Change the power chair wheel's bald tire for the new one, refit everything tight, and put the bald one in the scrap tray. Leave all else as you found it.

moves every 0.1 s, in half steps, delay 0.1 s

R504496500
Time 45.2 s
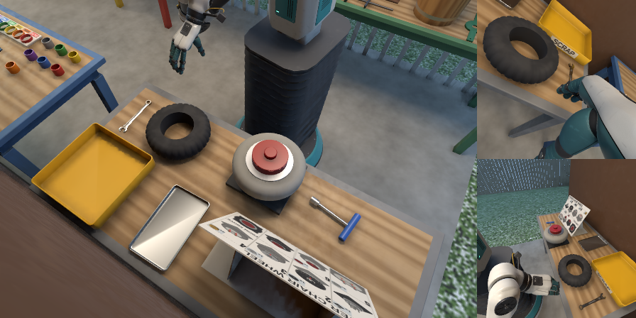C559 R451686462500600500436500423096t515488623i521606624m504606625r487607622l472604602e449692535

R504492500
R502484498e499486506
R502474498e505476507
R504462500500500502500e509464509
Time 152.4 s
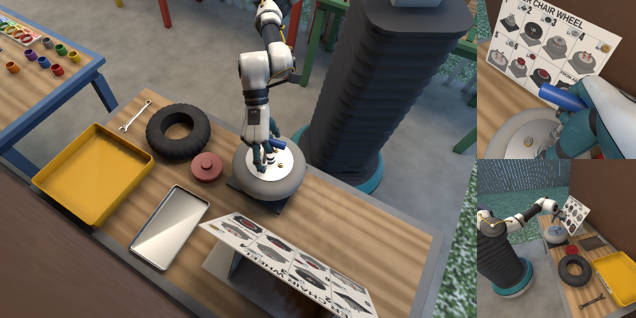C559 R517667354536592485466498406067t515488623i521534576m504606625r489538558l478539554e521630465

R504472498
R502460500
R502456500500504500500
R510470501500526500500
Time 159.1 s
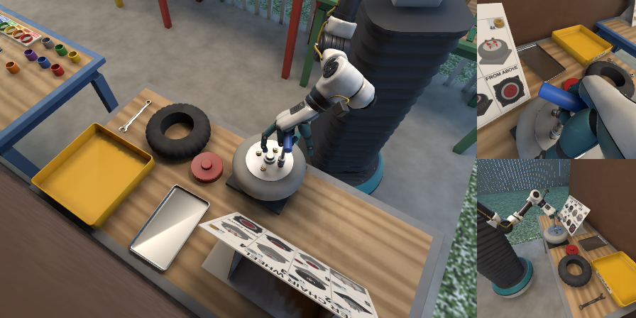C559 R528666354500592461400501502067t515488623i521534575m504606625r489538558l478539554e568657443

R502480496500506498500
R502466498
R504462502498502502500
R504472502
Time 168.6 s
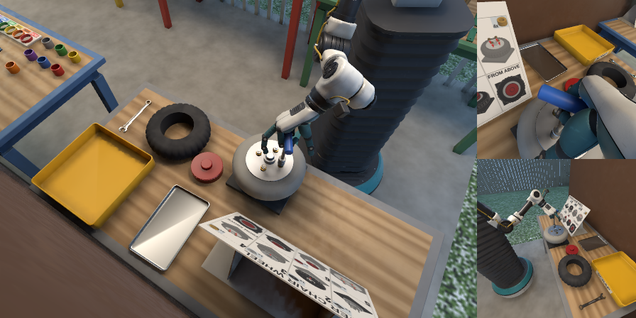C559 R528667353501593462400501499067t515488623i521534576m504606625r489538558l478539554e568657443

hold
hold
hold
R506496503500484502500
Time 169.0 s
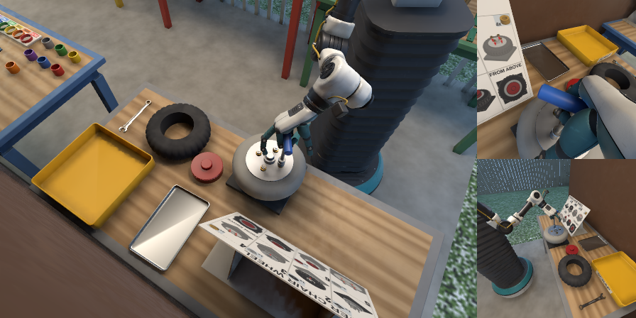C559 R528667353502593462400501497067t515488623i521534576m504606625r489538558l478539554e567657444

R508496505500468502500
R505496507500462500500
R504496504500460500500r501499501l501499500
R504496504502458500500r502499501l501499499
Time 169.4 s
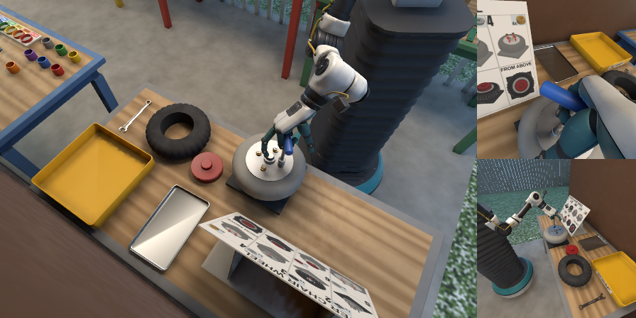C559 R529667354509592463403501477067t515488623i521535578m504606625r490538558l479538555e560657451

R504496504502458500500l500499498
R504494504500456500500r501502500l499502497
R504496502500454500500r499503499l499502498
R504494502500454500500r498503499l499503500
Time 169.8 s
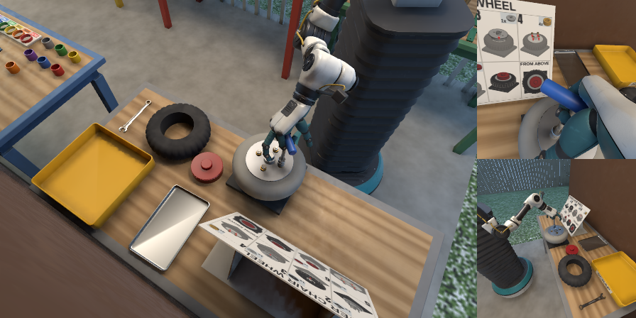C559 R530667355519593467413500451067t515488623i521535577m504606625r492536560l479535555e549654458

R504494504500456498500r497503499l500504501
R502494504500458500500r497503499l500505501
R504494504500460500500r497503499
R504496504500460500500r499503498l501503499
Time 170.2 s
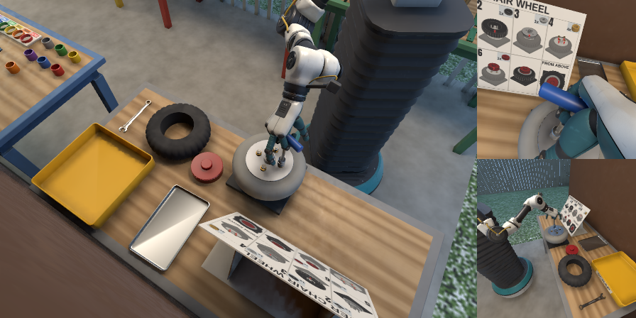C559 R530667356528593475432501427067t515488623i521534576m504606625r489538559l478539555e536646464

R502496504500460500500r500502498l502501498
R502496502500462500500
R502496502500462500500
R502496504500462500500
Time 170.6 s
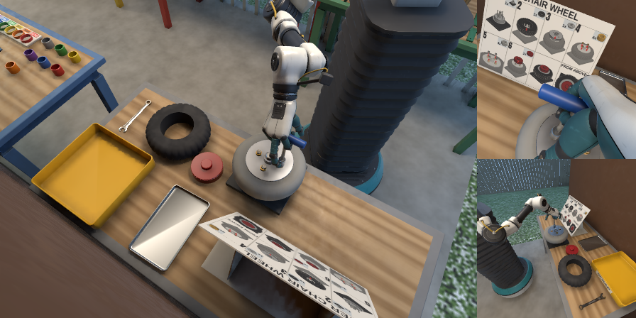C559 R531667357534593484456501410067t515488623i521534576m504606625r489539558l478539554e527638467

R502496504500466500500
R504494502498486500500
R502492498498508500500
R502482500500512500500
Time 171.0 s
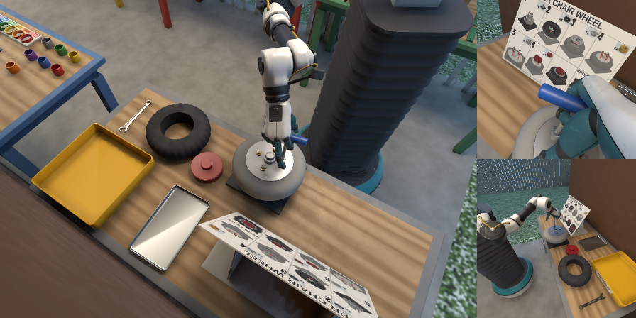C559 R531667358536593489469501405067t515488623i521534576m504606625r489539558l478539554e524635467

R502474500
R502464502
R500460502
R500472500
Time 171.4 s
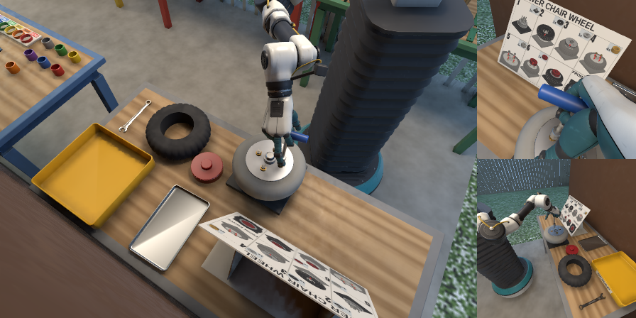C559 R530661358536593488467501406067t515488623i521534576m504606625r489539558l478539554e521630467

hold
hold
hold
hold
R540496484500490500500
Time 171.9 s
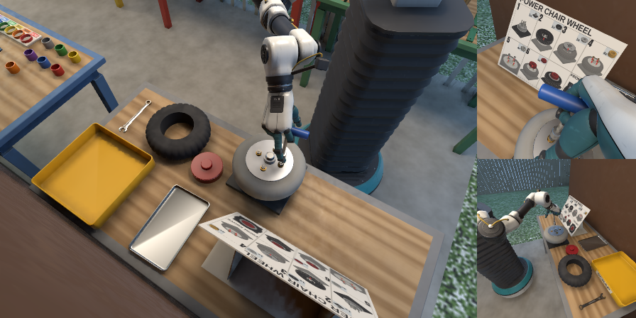C559 R530660358536593488467501406067t515488623i521534576m504606625r489539558l478539554e520630467

R580496467500478500500
R601496459500474500500
R603498459500474500500
R604498465500474500500
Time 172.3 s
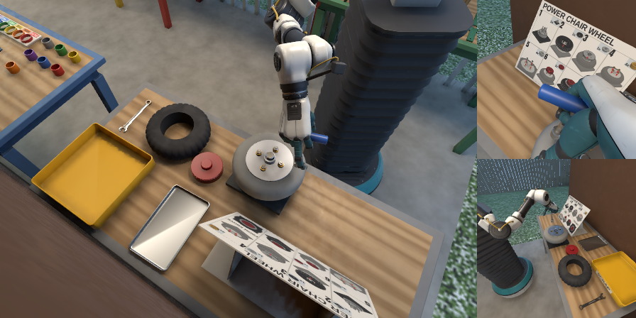C559 R549660350538592495484501401067t515488623i521534576m504606625r489539558l478539554e539646452

R600494469500474500500
R598492469500474500500
R598494467500474500500
R599496463500474500500
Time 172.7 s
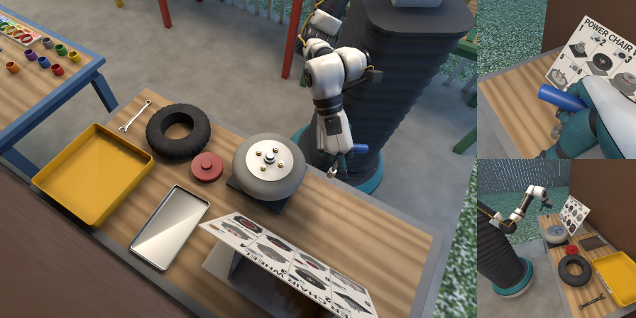C559 R568659344539592502501501400067t515488623i521534576m504606625r489539558l478539554e561651437

R595498460498474500500
R598506465498474500500
R594518472500476500500
R573546480500482500500
